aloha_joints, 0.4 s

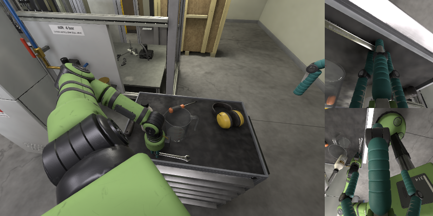R joints 117 7 -74 76 -67 114 -102, 413 17 471, 0 0 -100, 0 -100 0, 102. L joints 15 84 -59 132 53 -64 -22, 256 325 13, 0 0 -100, -98 -22 0, 22. Torso joints 935. Camera 98 64 644, 41 55 -73, 80 -60 0
[0.261, 1.462, -1.034, 2.304, 0.920, -1.108, -0.384, 0.21, 2.040, 0.124, -1.284, 1.333, -1.162, 1.986, -1.777, 1.00, 0.935]

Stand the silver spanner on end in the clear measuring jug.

[0.278, 1.504, -1.016, 2.349, 0.958, -1.118, -0.376, 0.00, 2.040, 0.125, -1.284, 1.335, -1.161, 1.985, -1.776, 1.00, 0.936]
